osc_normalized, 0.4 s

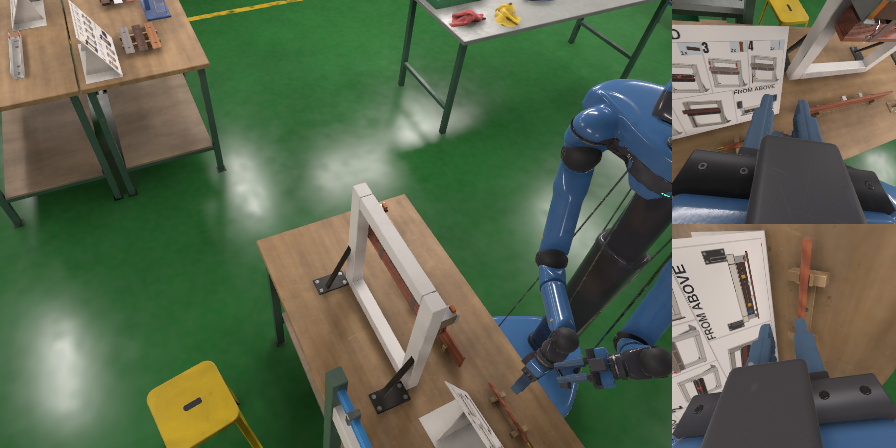R 536 171 988, 52 3 -85, -85 -6 -52, 24. L 551 235 1245, 66 -52 -55, -52 -84 17, 25. Base. Camera 1383 372 2521, -35 -53 -77, -85 52 3

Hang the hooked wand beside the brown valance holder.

[-0.093, 0.149, -0.219, 0.171, 0.029, -0.188, 0.48, 0.000, 0.000, 0.000, 0.000, 0.000, 0.000, 0.46, 0.000, 0.000, 0.000]
